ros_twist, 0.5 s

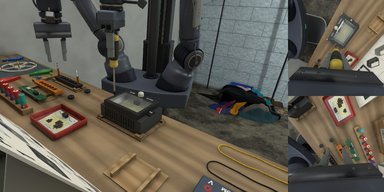R 426 -228 971, 0 0 -100, 72 -69 0, 39. L 433 3 1021, 0 0 -100, 99 14 0, 29. Base. Camera 978 285 1163, -86 -27 -43, -32 94 5

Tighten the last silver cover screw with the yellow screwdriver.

right_twist: {linear: {x: 0.000, y: 0.000, z: 0.000}, angular: {x: 0.00, y: 0.00, z: 0.00}}
right_gripper: {position: 0.039}
left_twist: {linear: {x: -0.001, y: 0.004, z: -0.007}, angular: {x: 0.00, y: -0.01, z: 1.27}}
left_gripper: {position: 0.000}
cmd_vel: {linear: {x: 0.000, y: 0.000}, angular: {z: 0.000}}
